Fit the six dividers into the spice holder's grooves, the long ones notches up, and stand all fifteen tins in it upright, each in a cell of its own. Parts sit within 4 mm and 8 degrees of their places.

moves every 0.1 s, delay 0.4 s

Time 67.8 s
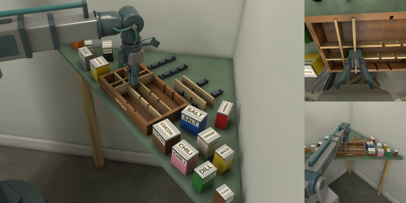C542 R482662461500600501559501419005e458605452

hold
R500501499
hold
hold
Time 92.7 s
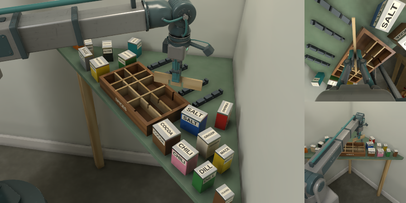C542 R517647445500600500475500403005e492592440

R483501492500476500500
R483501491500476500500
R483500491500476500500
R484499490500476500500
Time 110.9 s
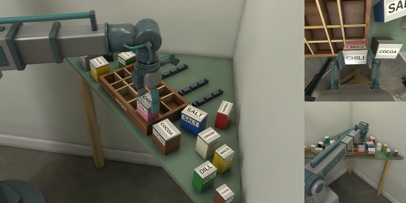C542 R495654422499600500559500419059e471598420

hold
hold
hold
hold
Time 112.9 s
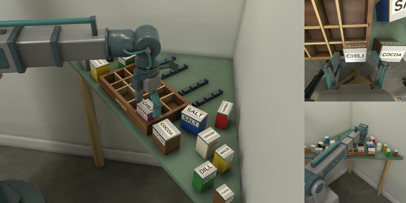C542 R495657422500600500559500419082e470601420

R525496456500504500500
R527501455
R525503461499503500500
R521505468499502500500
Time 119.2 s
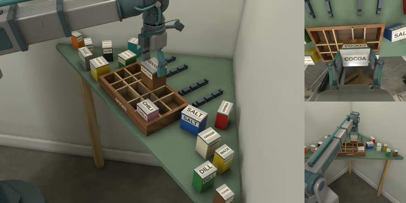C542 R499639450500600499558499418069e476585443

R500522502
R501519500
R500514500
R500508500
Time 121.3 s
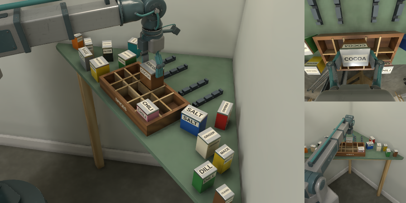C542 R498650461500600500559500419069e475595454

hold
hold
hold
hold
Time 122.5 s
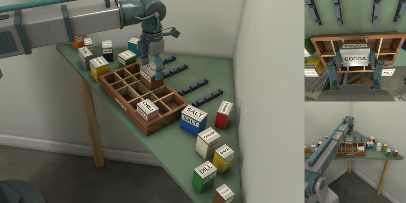C542 R498653461500600499559500419069e475597454

R500505501
hold
hold
hold
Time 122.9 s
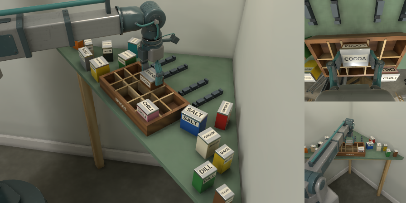C542 R498658461500600499559500419069e474602454

hold
hold
hold
R500500500500500500514
R500500500500500500513
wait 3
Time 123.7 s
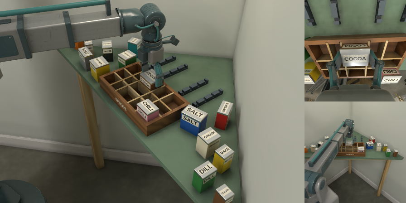C542 R498660461500600499559500419069e474603454

hold
hold
hold
R500497499
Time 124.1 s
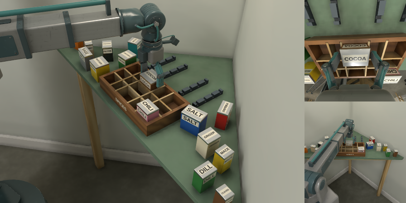C542 R498660461500600499559500419082e474603454

R501492499
R501482499
R502474499
R507471492500499500500
R514473483500498500500
R524481470500495500500
R531489460500493500500
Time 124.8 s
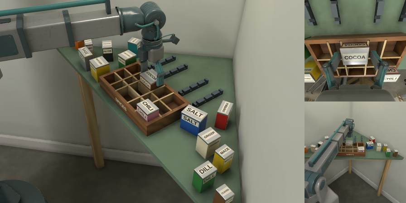C542 R498657461500600499559500419082e475599454

R536496453500491500500
R538499451500490500500
R537500450500489500500
R536500449500489500500
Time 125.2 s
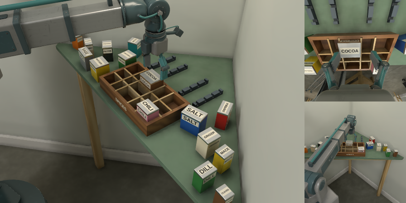C542 R502649457500600500560500420082e478594450

R536500448500489500500
R537499448499490500500
R535500453499491500500
R531502460499493500500
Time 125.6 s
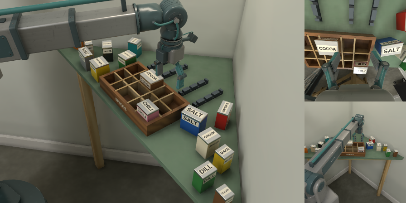C542 R514648442500600500569500427082e489593437

R522509472
R513515483
R506518492
R502515498
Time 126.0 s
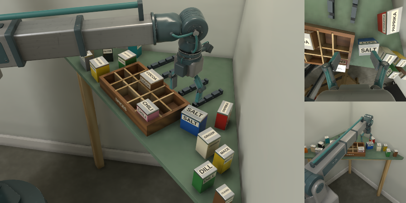C542 R526648425499600500577500436082e501593423

R500509500
R500505500
hold
hold
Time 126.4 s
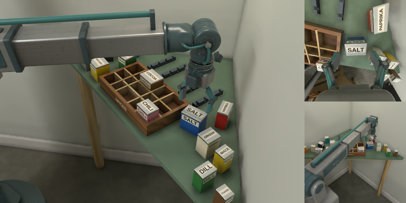C542 R531652418499600499579500439082e507596417

hold
hold
hold
R499504500
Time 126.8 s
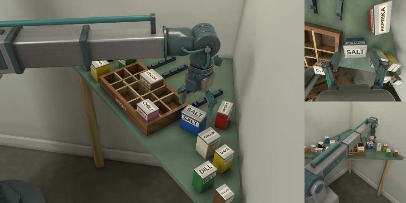C542 R531654417499600499579500439082e507598417

R498508500
R498515500
R498519500501500499500
R499519500
R499516499
R500510499500500500500
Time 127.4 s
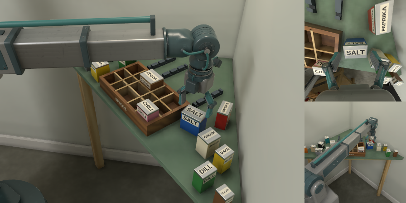C542 R531656417499600499579500439082e506600417

hold
R500501500
hold
hold
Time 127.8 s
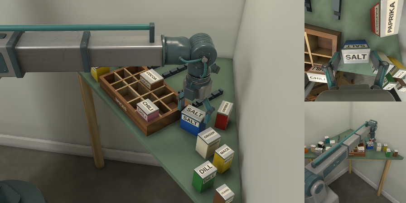C542 R531661417500600500579500439082e506604416

R500500500500500500460
R500500500500500500460
R500500500500500500460
R500500500500500500460
R500500500500500500460
R500500500500500500490
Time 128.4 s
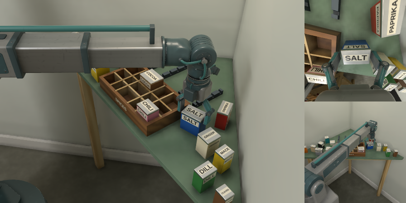C542 R531662417500600500579500439082e506605416

R500500500500500500490
R500500500500500500490
hold
hold
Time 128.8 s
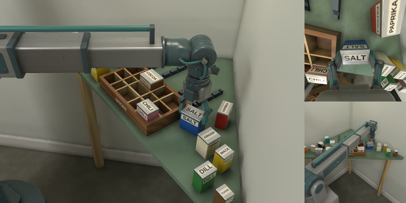C542 R531662417500600500579500439069e506605416

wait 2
R500496500
R500491499
R500481500
R500471500
R500461500
R499454500
R495451501
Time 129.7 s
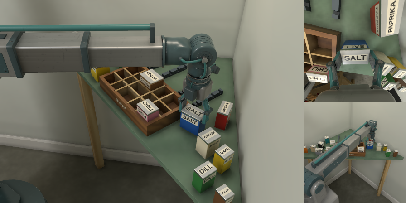C542 R531661417500600500579500439069e506604416

R490454505
R475467514500502500500
R461481522500505500500
R449493527500507500500
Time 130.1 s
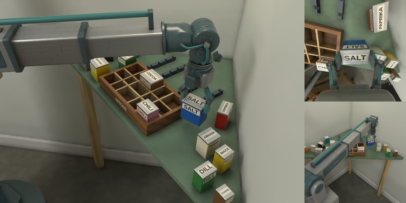C542 R531648417500600500579500439069e506595416

R445499528500509500500
R443501528500509501500
R444502529500510501500
R444500530500510501500
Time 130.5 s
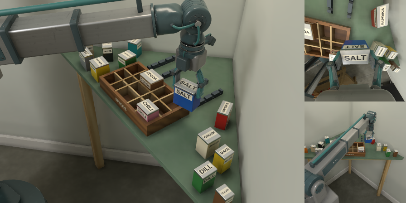C542 R522638422500600500577500436069e500584419

R444499531500510500500
R445499531500510500500
R446499530500509500500
R453501527501507501500
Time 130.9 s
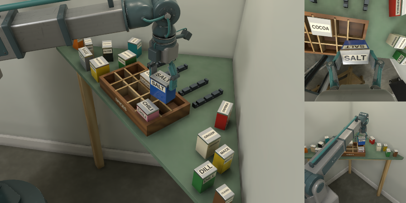C542 R504638431500600499570500429069e482585427

R461503522501505501500
R473509515
R483515510500502500500
R491520505
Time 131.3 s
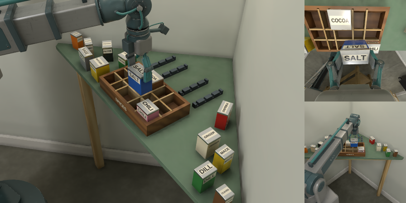C542 R486638441500600499562499421069e464585435

R497522501
R499520500
R500515500
R500509500
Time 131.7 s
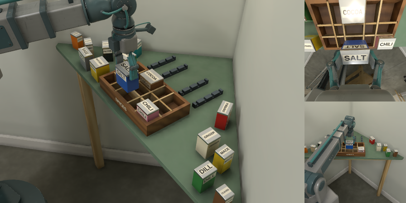C542 R477641446500600500559500419069e454587440

hold
R500501500
hold
hold
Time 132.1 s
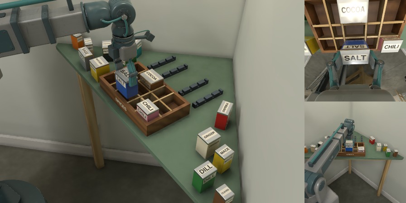C542 R477648446500600500559500419069e453593440

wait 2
R500500501
R501501501
R501503501
R501504501
R501505501
R501504501
R501504501
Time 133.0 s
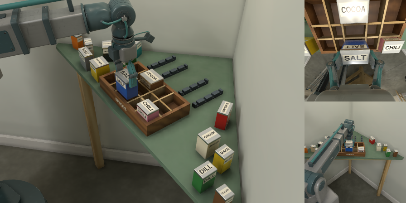C542 R477648446500600500559500419069e453594440

hold
R500502500
R500501500
hold
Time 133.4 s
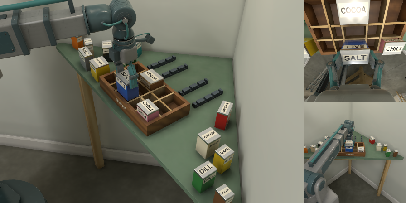C542 R477650447500600500559500419069e453595440

hold
hold
hold
hold
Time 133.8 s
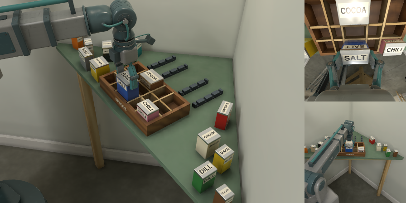C542 R478651447500600500559500419069e454595440

R500504500
R500508500
R500513499
R500516499
R499518499
R499518500
R499515500
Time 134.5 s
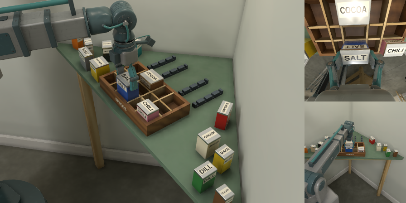C542 R478652447500600499559500419069e454596440

R500511500
hold
hold
hold
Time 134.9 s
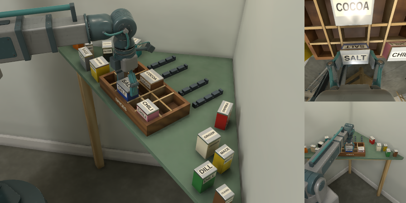C542 R477658446500600500559500419069e453601440

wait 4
R500503500500500500514
R500503500500500500512
hold
hold
R500499499
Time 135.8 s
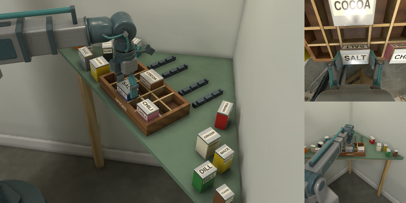C542 R477660446500600500559500419069e453603440

hold
hold
R500500500
hold
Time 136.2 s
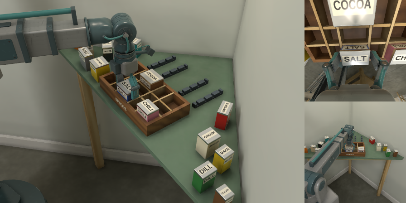C542 R477661446500600500559500419081e453604440

hold
R500497501
R500492501
R500484500
R500479500
R500479499
R500482499
hold
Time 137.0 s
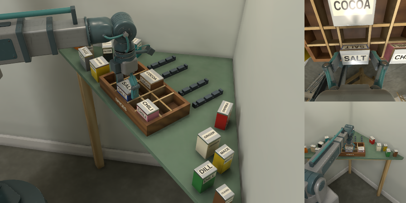C542 R477660446500600500559500419081e453603440

R501495500
hold
hold
hold
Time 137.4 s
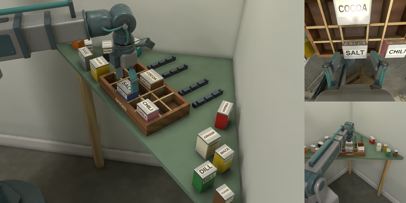C542 R477653446500600500559500419081e453598440

R500497500500500500491
R499494501
R495491506
R489490513
R480492525
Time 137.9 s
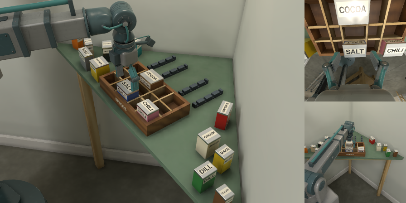C542 R478652446500600500559500419081e453597440

R474495535500501500500
R468498542500502500500
R464500545
R462500548500502501500
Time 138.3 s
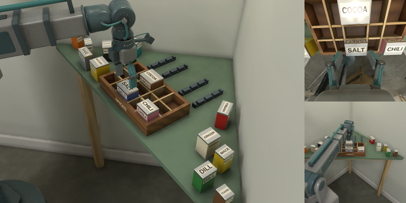C542 R476650448500600500559500419072e452595441

R463499550500502501500
R464499550
R466500548501502500500
R469500543501502500500
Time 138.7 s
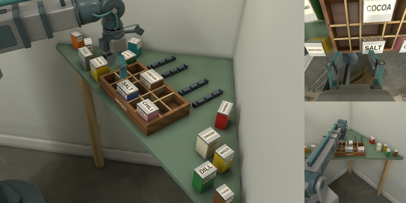C542 R467648460500600499557499418072e444594451

R473501537
R481507526
R489513516
R496515507
